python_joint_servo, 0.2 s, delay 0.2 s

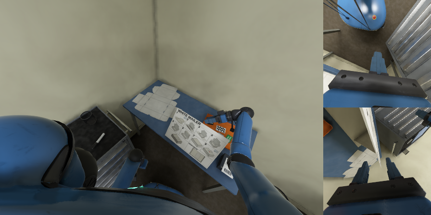R joints 12 36 61 52 -106 -54, 621 -153 298, -5 78 -62, -79 35 50, 50. L joints -3 -32 123 0 -91 3, 238 207 125, 0 0 -100, 0 100 0, 0. Torso joints 842. Base. Camera 104 24 964, 61 19 -77, 30 -95 0
right.servo_j([0.202, 0.625, 1.071, 0.908, -1.852, -0.939])
right.gripper.move(0.050)
left.servo_j([-0.059, -0.560, 2.148, -0.003, -1.588, 0.060])
left.gripper.move(0.000)
torso.move(0.842)
base.move(0.000, 0.000, 0.000)

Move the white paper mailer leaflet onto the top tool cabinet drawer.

right.servo_j([0.191, 0.621, 1.076, 0.887, -1.850, -0.939])
right.gripper.move(0.046)
left.servo_j([-0.057, -0.560, 2.148, -0.003, -1.587, 0.057])
